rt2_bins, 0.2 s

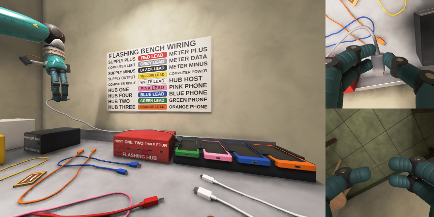R 328 -538 182, 0 0 -100, 9 100 0, 20, tips 0 -19 129, 12 18 130, -12 18 130. L 229 620 228, 6 -8 -99, -6 99 -9, 9, tips 0 11 145, 12 -13 146, -12 -16 147. Base. Head 40 0. Camera 167 58 185, 77 64 0, 64 -77 0

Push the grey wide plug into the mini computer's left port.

0 128 128 128 128 128 128 214 128 128 128 128 128 128 128 128 128 108 151 121 126 130 146 255 128 128 128 128 128 128 128 128 128 128 128 128 128 128
